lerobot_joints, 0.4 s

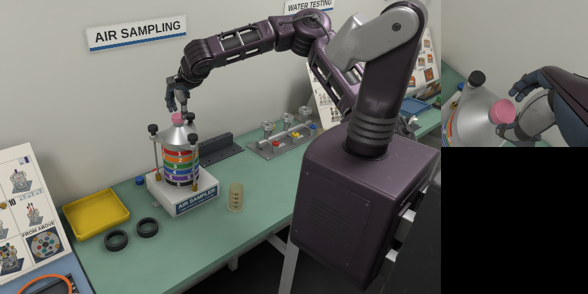R joints 124 19 -116 93 85 -67 82, 565 -21 1072, 0 0 -100, 99 -12 0, 42, tips 12 12 105, 20 67 106, 5 67 105, -8 34 55, -18 33 50. Torso joints 625. Base. Camera -105 468 1487, 60 -59 -54, -69 -72 1
{"j1.pos": 124.2, "j2.pos": 18.9, "j3.pos": -116.1, "j4.pos": 92.8, "j5.pos": 84.5, "j6.pos": -67.5, "j7.pos": 81.5, "grip.pos": 52, "thumb_x.pos": 12.4, "thumb_y.pos": 11.8, "thumb_z.pos": 104.5, "index_x.pos": 19.8, "index_y.pos": 66.5, "index_z.pos": 105.5, "middle_x.pos": 5.3, "middle_y.pos": 66.5, "middle_z.pos": 105.0, "ring_x.pos": -8.4, "ring_y.pos": 33.8, "ring_z.pos": 55.1, "little_x.pos": -18.2, "little_y.pos": 32.6, "little_z.pos": 49.7, "t1.pos": 625.2, "forward.pos": 0.0, "left.pos": 0.0, "turn_left.pos": 0.0}

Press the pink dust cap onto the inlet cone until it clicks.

{"j1.pos": 122.8, "j2.pos": 18.9, "j3.pos": -116.7, "j4.pos": 93.6, "j5.pos": 82.6, "j6.pos": -66.6, "j7.pos": 83.1, "grip.pos": 52, "thumb_x.pos": 12.5, "thumb_y.pos": 11.8, "thumb_z.pos": 104.5, "index_x.pos": 19.8, "index_y.pos": 66.7, "index_z.pos": 105.5, "middle_x.pos": 5.2, "middle_y.pos": 66.3, "middle_z.pos": 105.0, "ring_x.pos": -8.5, "ring_y.pos": 33.8, "ring_z.pos": 55.1, "little_x.pos": -17.2, "little_y.pos": 32.7, "little_z.pos": 49.8, "t1.pos": 625.3, "forward.pos": 0.0, "left.pos": 0.0, "turn_left.pos": 0.0}
